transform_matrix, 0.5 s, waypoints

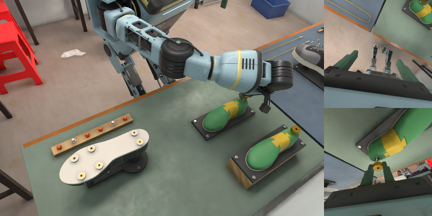R 594 -44 106, -35 26 -90, -60 -80 0, 26. L 342 128 322, 0 0 -100, 0 -100 0, 110. Base. Camera 736 -699 738, -40 47 -79, 72 70 5
right matrix: 0.717 -0.603 -0.349 0.594 -0.542 -0.797 0.265 -0.044 -0.438 -0.001 -0.899 0.106; gripper: 0.026
left matrix: 1.000 0.000 0.001 0.342 0.000 -1.000 -0.001 0.128 0.001 0.001 -1.000 0.322; gripper: 0.110
base: 0.000 0.000 0.000

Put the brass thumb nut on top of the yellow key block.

right matrix: 0.717 -0.605 -0.347 0.595 -0.544 -0.796 0.265 -0.045 -0.437 -0.002 -0.900 0.103; gripper: 0.000
left matrix: 1.000 0.000 0.001 0.342 0.000 -1.000 -0.001 0.129 0.001 0.001 -1.000 0.322
